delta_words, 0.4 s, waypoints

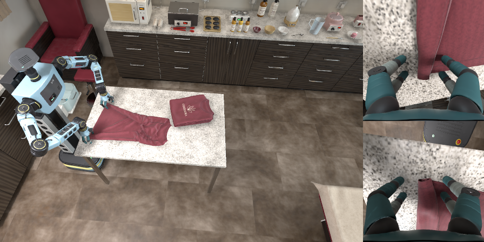R -727 1521 864, -1 100 0, -5 0 100, 74, tips 19 -45 131, 19 45 132, -19 45 132, -19 -45 131. L -642 1522 1213, 0 100 0, -42 0 -91, 66, tips 19 42 131, 19 -41 131, -19 -41 131, -19 41 131. Base. Camera 1540, 1 83 56, 100 -1 0

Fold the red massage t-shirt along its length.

R right 5 up 1 away 1 close 10t500508500i500493500m500494500r500508500 L right 2 up 1 close 10t500492500i500508500m500508500r500492500 B500500500
